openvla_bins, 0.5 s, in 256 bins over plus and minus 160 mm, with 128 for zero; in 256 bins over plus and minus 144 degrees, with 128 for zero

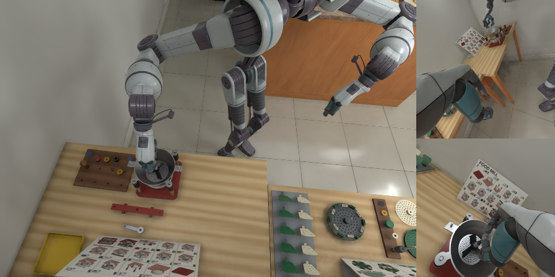R -224 96 991, -3 49 87, -9 87 -49, 7, tips 24 38 134, 26 76 135, 9 55 81. L 559 -129 1118, -6 49 87, 78 -52 35, 23, tips 21 -28 153, 22 -88 154, 9 -54 93. Base. Camera 1113, 3 -50 -87

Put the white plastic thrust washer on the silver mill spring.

127 133 135 128 128 128 0 128 128 128 128 128 128 128 128 128 128 128 128 128 128 128 50 128 128 128 128 128 128 128 128 128 128 128 128
